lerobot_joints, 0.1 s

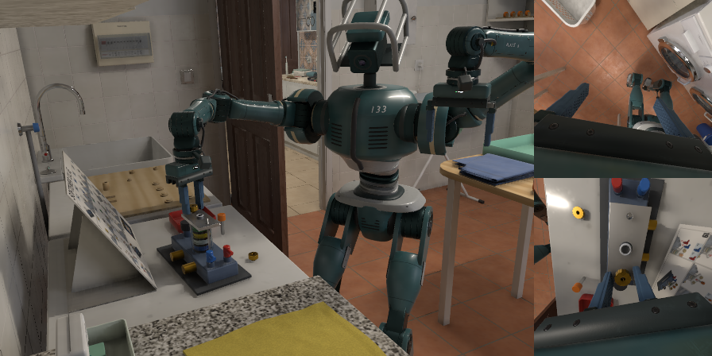R joints 105 32 -105 61 -75 90 -54, 590 -251 996, 0 0 -100, 99 -14 0, 34. L joints -1 126 29 114 134 -96 36, 319 313 1157, 0 0 -100, 0 -100 0, 110. Torso joints 354. Base. Camera 1408 499 1411, -80 -52 -30, -53 85 -5
{"right_j1.pos": 105.4, "right_j2.pos": 31.6, "right_j3.pos": -105.2, "right_j4.pos": 61.3, "right_j5.pos": -75.4, "right_j6.pos": 90.2, "right_j7.pos": -53.7, "right_grip.pos": 31, "left_j1.pos": -0.8, "left_j2.pos": 125.7, "left_j3.pos": 28.7, "left_j4.pos": 113.7, "left_j5.pos": 133.7, "left_j6.pos": -96.4, "left_j7.pos": 36.0, "left_grip.pos": 100, "t1.pos": 354.4, "forward.pos": 0.0, "left.pos": 0.0, "turn_left.pos": 0.0}

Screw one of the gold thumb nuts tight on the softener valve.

{"right_j1.pos": 105.5, "right_j2.pos": 31.6, "right_j3.pos": -105.1, "right_j4.pos": 61.3, "right_j5.pos": -75.4, "right_j6.pos": 90.2, "right_j7.pos": -82.2, "right_grip.pos": 31, "left_j1.pos": -0.8, "left_j2.pos": 125.7, "left_j3.pos": 28.6, "left_j4.pos": 113.7, "left_j5.pos": 133.6, "left_j6.pos": -96.3, "left_j7.pos": 36.0, "left_grip.pos": 100, "t1.pos": 354.6, "forward.pos": -0.1, "left.pos": 0.0, "turn_left.pos": 0.0}
